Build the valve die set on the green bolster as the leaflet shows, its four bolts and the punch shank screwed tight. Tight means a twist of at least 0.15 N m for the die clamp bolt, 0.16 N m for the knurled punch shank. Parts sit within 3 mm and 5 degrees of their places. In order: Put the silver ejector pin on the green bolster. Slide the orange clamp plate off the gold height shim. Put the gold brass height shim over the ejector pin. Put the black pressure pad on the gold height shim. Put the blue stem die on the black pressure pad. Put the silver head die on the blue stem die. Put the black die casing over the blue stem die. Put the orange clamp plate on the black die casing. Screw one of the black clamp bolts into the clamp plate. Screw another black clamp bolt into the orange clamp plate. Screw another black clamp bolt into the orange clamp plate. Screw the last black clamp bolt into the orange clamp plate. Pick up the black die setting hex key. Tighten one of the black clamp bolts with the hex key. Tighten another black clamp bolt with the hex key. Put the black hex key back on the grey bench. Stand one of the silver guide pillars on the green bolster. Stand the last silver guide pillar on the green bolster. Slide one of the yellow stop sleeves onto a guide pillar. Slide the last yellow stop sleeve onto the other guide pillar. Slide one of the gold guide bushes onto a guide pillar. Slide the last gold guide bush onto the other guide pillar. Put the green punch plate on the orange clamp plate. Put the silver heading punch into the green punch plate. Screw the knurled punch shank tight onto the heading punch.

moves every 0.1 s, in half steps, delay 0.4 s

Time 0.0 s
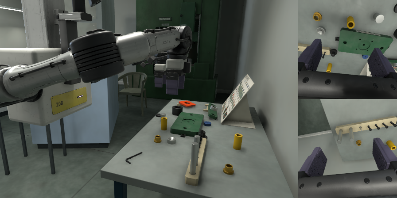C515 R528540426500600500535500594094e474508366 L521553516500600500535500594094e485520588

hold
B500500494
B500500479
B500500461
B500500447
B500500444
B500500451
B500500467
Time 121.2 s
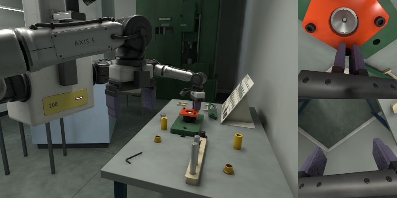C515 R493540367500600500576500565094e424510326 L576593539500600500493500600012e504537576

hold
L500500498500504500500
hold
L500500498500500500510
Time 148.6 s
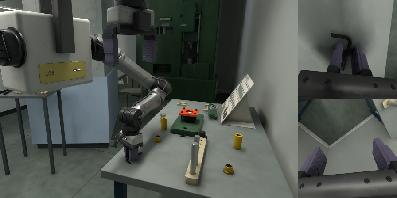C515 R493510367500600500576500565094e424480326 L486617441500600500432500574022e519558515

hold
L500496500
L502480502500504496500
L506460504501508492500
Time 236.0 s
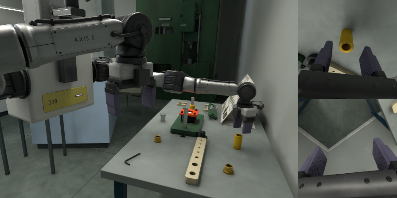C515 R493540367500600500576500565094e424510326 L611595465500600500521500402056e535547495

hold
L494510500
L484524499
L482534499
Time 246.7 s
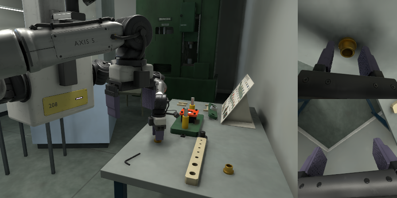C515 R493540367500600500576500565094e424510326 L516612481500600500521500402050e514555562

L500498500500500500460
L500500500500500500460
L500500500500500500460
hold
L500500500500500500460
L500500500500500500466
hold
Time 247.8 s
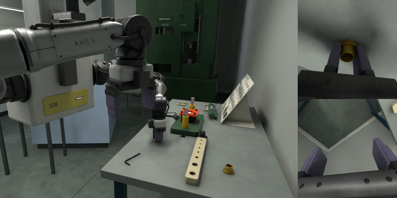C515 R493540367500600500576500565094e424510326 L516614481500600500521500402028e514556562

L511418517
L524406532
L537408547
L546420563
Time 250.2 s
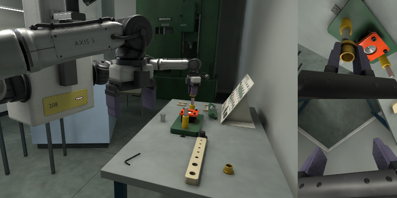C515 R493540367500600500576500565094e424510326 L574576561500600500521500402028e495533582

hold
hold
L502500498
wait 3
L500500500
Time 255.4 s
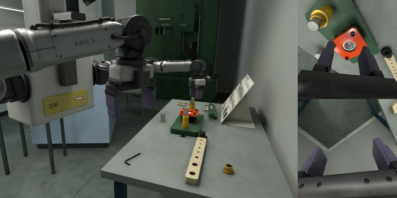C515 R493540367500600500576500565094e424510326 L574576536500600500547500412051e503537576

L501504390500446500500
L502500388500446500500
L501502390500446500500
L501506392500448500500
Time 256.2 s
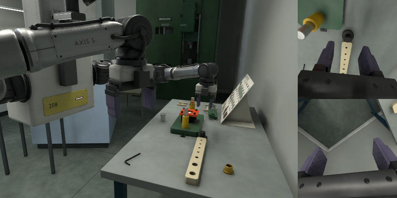C515 R493540367500600500576500565094e424510326 L575576492500600500593500463051e521544555

L501572420500458500500
L502584442500464500500
L501590462500470498500e500534470
L499578480498478498500
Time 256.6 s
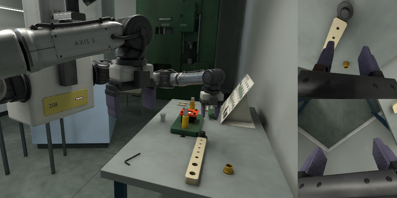C515 R493540367500600500576500565094e424510326 L575584468500600500600500502051e530551535

L499558492498484500500
L500532500
hold
hold
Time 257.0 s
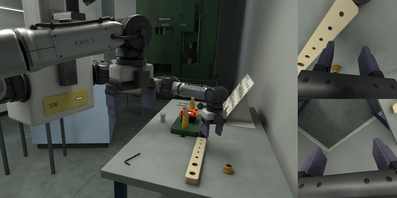C515 R493540367500600500576500565094e424510326 L575602459500600500597500524051e530558527

L500498500
hold
hold
B502500495
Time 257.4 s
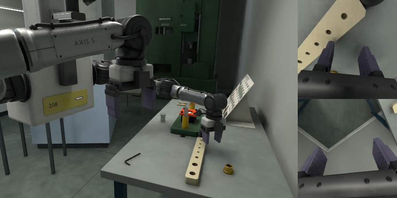C515 R493540367500600500576500565094e424510326 L575606459500600500596501528051e530560527

B506501481
B512503463
B517504449
B519505444
B517505450
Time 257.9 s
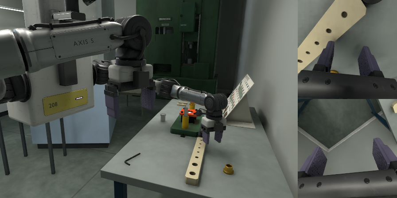C515 R492540366500600500577500564094e424510326 L576606457500600500596501527051e530560526

B512504464
B505502484
hold
hold
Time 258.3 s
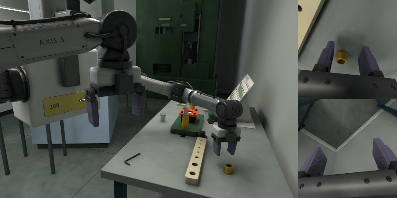C515 R484540350501600500586500551094e409510321 L581605425499600500599501511051e547560501

hold
hold
hold
hold
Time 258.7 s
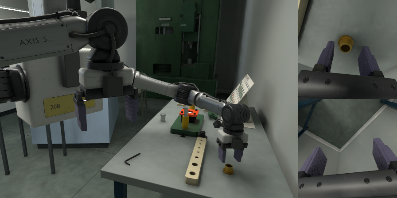C515 R482540348500600500587500549094e406510321 L581606421499600500600501508051e550560497

hold
hold
L499516488
L499534480
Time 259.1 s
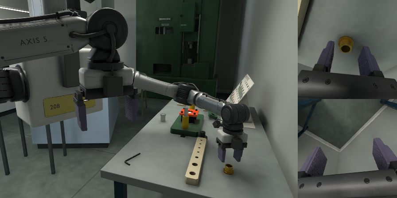C515 R482540348500600500587500549094e406510321 L581605421499600500600501508051e550560497

L497544482
L499540492
L500524500
L500508502500500498500
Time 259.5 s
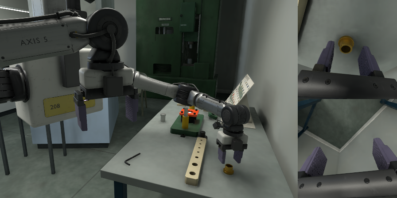C515 R482540348500600500587500549094e406510321 L581609419499600500600501508051e549562494

hold
hold
L500500500500500500460
L500500500500500500460
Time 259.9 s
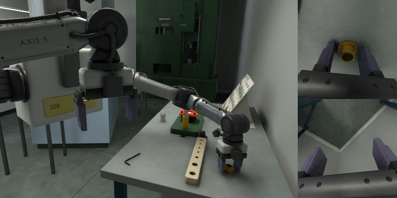C515 R482540348500600500587500549094e406510321 L580614418500600500600500508051e549564493

L500500500500500500460
hold
L500500500500500500460
L500500500500500500467
hold
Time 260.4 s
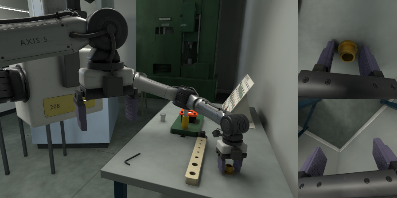C515 R482540348500600500587500549094e406510321 L580614418500600500600500508051e549564493

hold
L500496500
L500480500500498500500
L500460502500494500500
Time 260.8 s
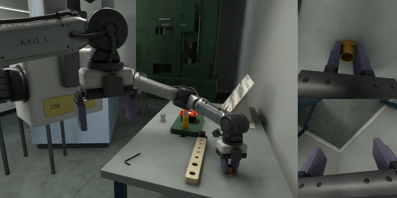C515 R482540348500600500587500549094e406510321 L580614418500600500600500508028e549564493

L499434512500484500500
L496414524500474500500
L489406541500466500500
L484414557500460502500
L477424573500454502500e499464572
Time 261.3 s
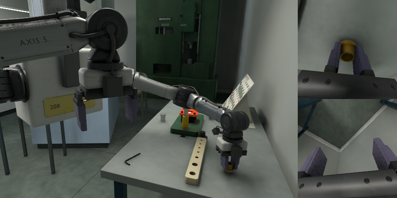C515 R482540348500600500587500549094e406510321 L580609418500600500599500511028e549561495

L474436584502450500500
L474448594502448500500
L471458598500446502500
L469466602500444502500
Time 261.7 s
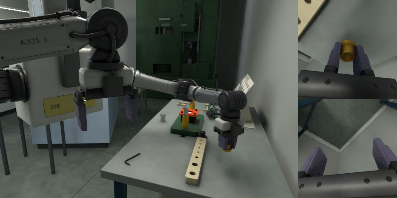C515 R482540348500600500587500549094e406510321 L578590428500600499593500537028e550554507

L469472604500442502500
L469480604500442502500
L469484604500442502500
L469488606502446502500
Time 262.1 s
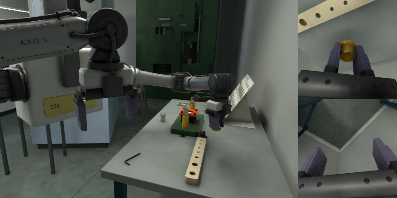C515 R482540348500600500587500549094e406510321 L572579448501600499572500569028e546548527

L469488606500448500500
L469492606500450500500
L469496606500454500500e414438584
L469498604500460502500e411440572
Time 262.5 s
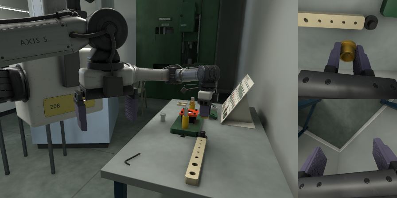C515 R482540348500600500587500549094e406510321 L565575470500600500537500593028e535539548

L472500594500466502500
L479508575500476500500
L485514549500486500500
L492512524502492500500
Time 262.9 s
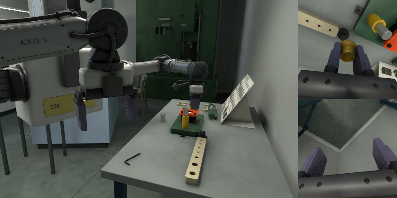C515 R482540348500600500587500549094e406510321 L559574492500600500503500600028e517525566

hold
L502500500500500500500
hold
hold
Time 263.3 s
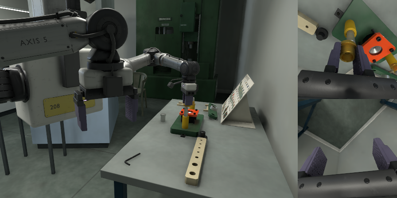C515 R482540348500600500587500549094e406510321 L555576506500600499488501599028e508519572

hold
L500500500
L500502500
L500506500
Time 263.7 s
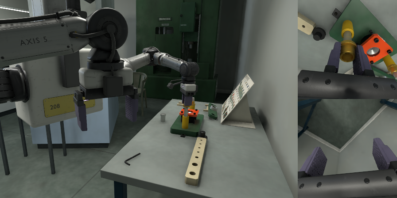C515 R482540348500600500587500549094e406510321 L554576507500600500486500599028e507518572

L500508500
L500508500
L500508500
L500508500
L498508500
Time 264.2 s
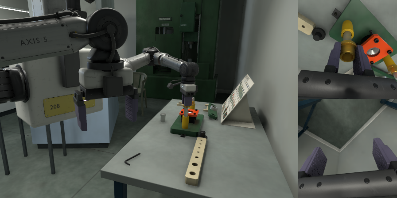C515 R482540348500600500587500549094e406510321 L554577507500600500486500599028e507518572

hold
hold
hold
L502512500
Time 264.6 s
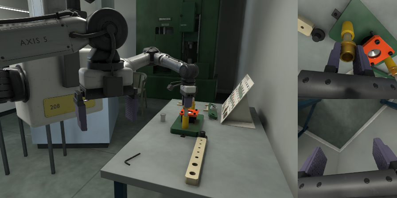C515 R482540348500600500587500549094e406510321 L554579507500600500487500599028e507519572

L502528500
L500538500
L500540500
L500532500
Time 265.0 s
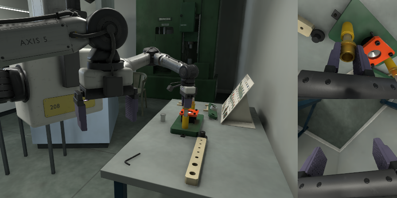C515 R482540348500600500587500549094e406510321 L554579507500600500486500599028e507519572

L500524500
L500512500
hold
hold
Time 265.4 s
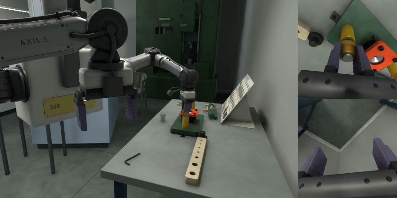C515 R482540348500600500587500549094e406510321 L554588507500600500487500599028e509519571

L500500500500500500510
hold
hold
hold
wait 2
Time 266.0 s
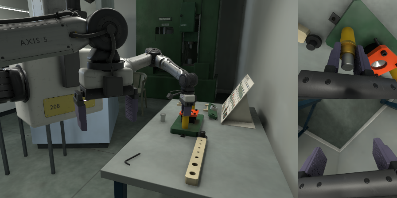C515 R482540348500600500587500549094e406510321 L554590507500600500486500599028e510520571

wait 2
L500474500500500500540
L500450500500500500540
L502442504500502500540e485498509
L505450508500506500540
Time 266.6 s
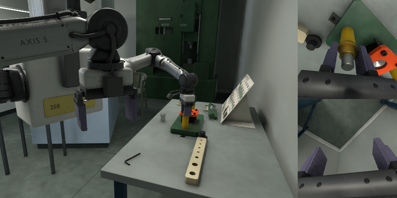C515 R482540348500600500587500549094e406510321 L554590507500600500486500599038e510520571

L520464527500512504540
L535478548500520506540
L549486569499532510540
L557492582501540512533
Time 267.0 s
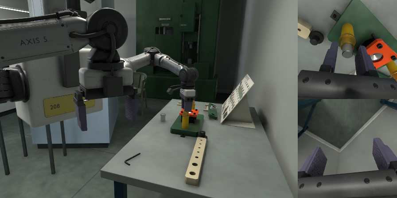C515 R482540348500600500587500549094e406510321 L554582507500600500487500599038e508519572

L560498588503548514500
L558500590505554514500
L558502590505558514500e527520488
L560504590507560515500
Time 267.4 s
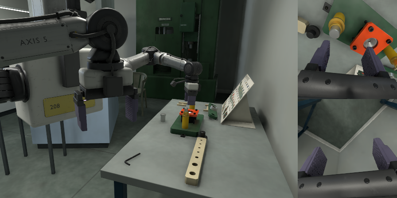C515 R482540348500600500587500549094e406510321 L563576519494600500506500600075e506518573

L560506588511562515500
L560508588513562515500
L560510588515564513500
L560510588515564511500
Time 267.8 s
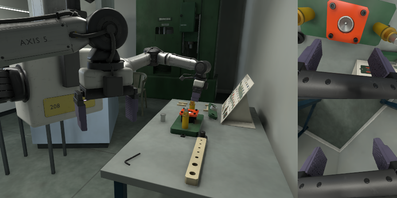C515 R482540348500600500587500549094e406510321 L574576535486599506539500592094e509520571

L562514588517564509500
L564516589520564507500
L564522589520562503500
L566526589518560501500
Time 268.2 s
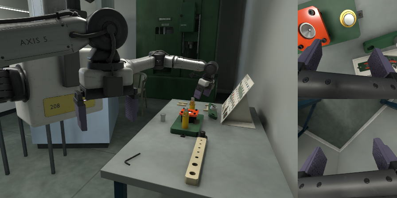C515 R482540348500600500587500549094e406510321 L588577556482596523580501560094e519525565

L564534585518556501500
L563544580518552499500
L557558570514548497500
L546566555512540497500
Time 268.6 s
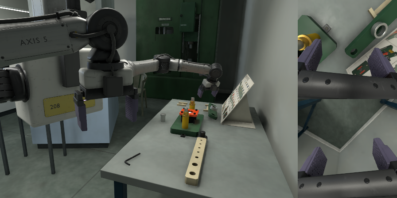C515 R482540348500600500587500549094e406510321 L602581575492591541598500519094e525531560

L530564536510530497500
L517552517508520497500
L508530505
L504510500502504498500
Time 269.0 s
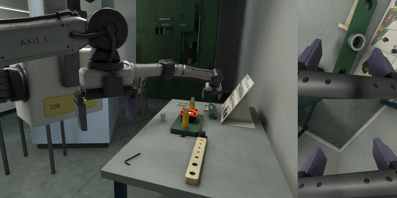C515 R482540348500600500587500549094e406510321 L614591591508587550599500484094e531539553

L502500500
hold
L500504500
L500516496
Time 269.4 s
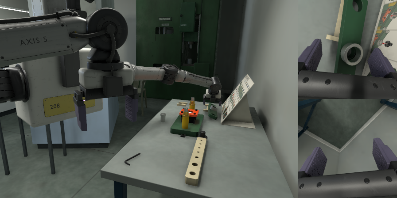C515 R482540348500600500587500549094e406510321 L617600595515584552596500472094e532543551

L500532494
L498542496
L498546498
L500540500
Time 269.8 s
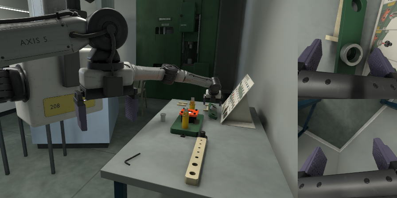C515 R482540348500600500587500549094e406510321 L617601595516584552596500471094e533543551

L500532500
L496518500
L492506501
L492494505
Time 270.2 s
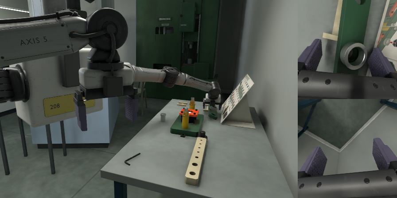C515 R482540348500600500587500549094e406510321 L617608594516584552596500472094e534547549

L492490503
L492488503
L490486505
L488488505
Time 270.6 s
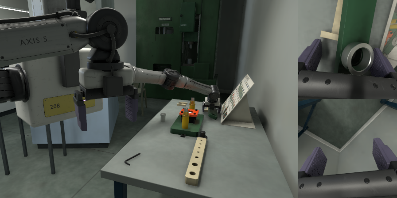C515 R482540348500600500587500549094e406510321 L616613594516584552596500472094e533548549

L485488507
L483494511
L479498513500498500500
L477500514
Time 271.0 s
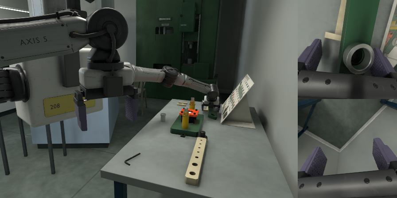C515 R482540347500600500587500549094e406510321 L614610595516584552596500471094e531544552

L475500514
L477502512
L477502512
L483502509
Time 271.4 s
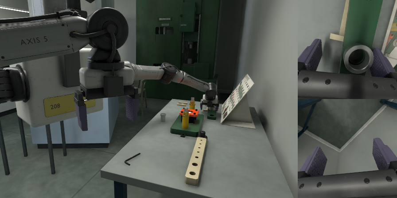C515 R482540347500600500587500549094e406510321 L612609595516584552596499471094e530541555

L492502505
L508504501
L520508495
L523516492
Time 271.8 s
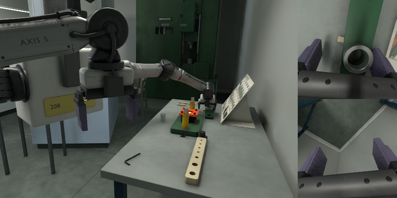C515 R482540348500600500587500549094e406510321 L608609598517584552596499471094e527537558

L518522493
L508516497
hold
hold
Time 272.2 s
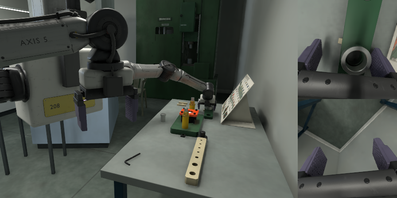C515 R482540348500600500587500549094e406510321 L609610598516584552596499472094e529540556

hold
L500500500500500500460
L500500500500500500460
L500500500500500500460
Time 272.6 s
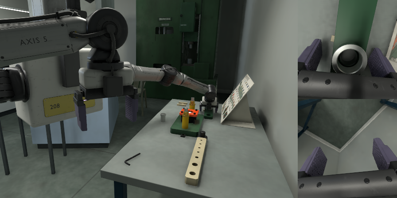C515 R482540348500600500587500549094e406510321 L612613597516584552596500472094e531545553

L500500500500500500460
L500500500500500500460
L500500500500500500460
L500500500500500500460
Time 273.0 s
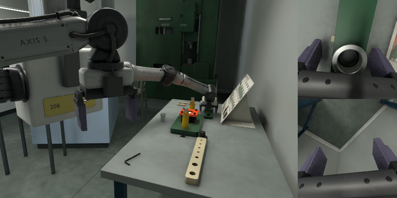C515 R482540348500600500587500549094e406510321 L612613597516584552596500472087e531545553

L498500502500500500460
L498500502500500500490
L498496502500500496490
L498492502499500492490
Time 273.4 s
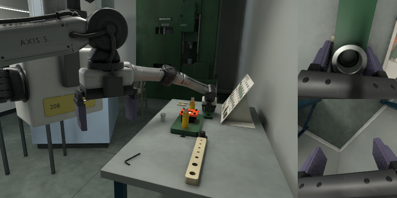C515 R482540348500600500587500549094e406510321 L612613597516584552596499472056e531545553

L498488502495502486500
L498486502493502478500
L498484504492500471500
L498484504490500467500
